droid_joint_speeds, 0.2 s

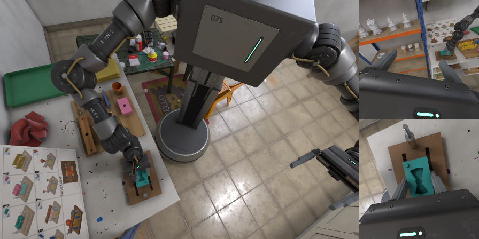R joints 63 31 -99 89 -40 -28 -84, 559 -155 53, 32 25 -92, 61 -79 0, 56. L joints -8 65 28 134 -48 8 -123, 464 329 452, 65 -71 -28, -75 -53 -39, 110. Torso joints 904. Camera 625 -62 862, -45 -1 -89, -30 94 14

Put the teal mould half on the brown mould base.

[-0.04, -0.01, -0.01, -0.07, 0.06, 0.02, -0.06, 0.61, 0.00, 0.00, 0.00, 0.00, 0.00, 0.00, 0.00, 0.00, 0.000]
